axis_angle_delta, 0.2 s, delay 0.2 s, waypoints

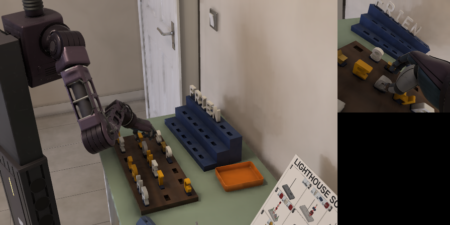R 327 -178 102, 10 11 -99, 93 -36 6, 30, tips 13 18 105, 20 61 105, 5 61 105, -8 34 55, -18 33 50. Base. Camera -541 -1447 1063, 54 69 -48, 77 -64 -4

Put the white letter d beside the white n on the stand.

position: -0.2 0.1 -2.0; rotation: -0.66 0.62 0.42 0.1; thumb: 0.0 0.0 0.0; middle: 0.1 0.0 0.0; ring: 0.0 -0.1 -0.1; little: 0.0 -0.1 -0.1
base: 0.0 0.0 0.0
